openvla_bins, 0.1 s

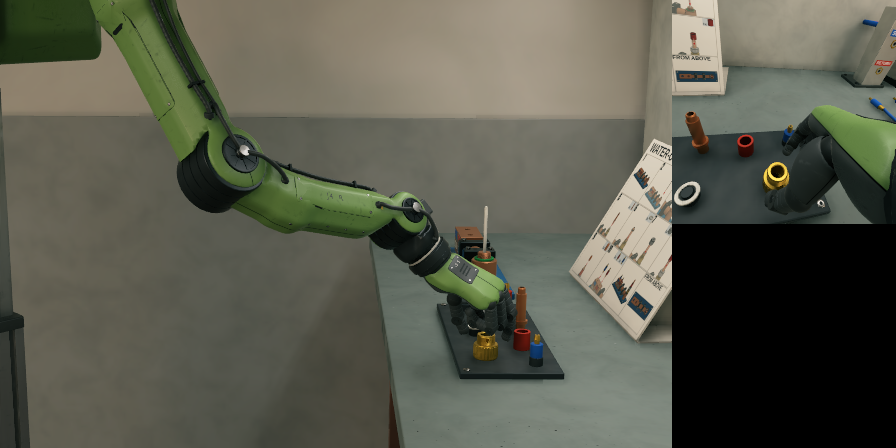R 219 155 1650, 19 81 56, 89 11 -45, 32, tips 15 14 124, 15 79 125, 6 43 74, -10 40 66. Base. Camera 560, 1 -98 -22

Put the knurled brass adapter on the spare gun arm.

129 134 129 128 125 128 77 128 132 128 128 125 128 128 128 128 128 128 128 128 128 128
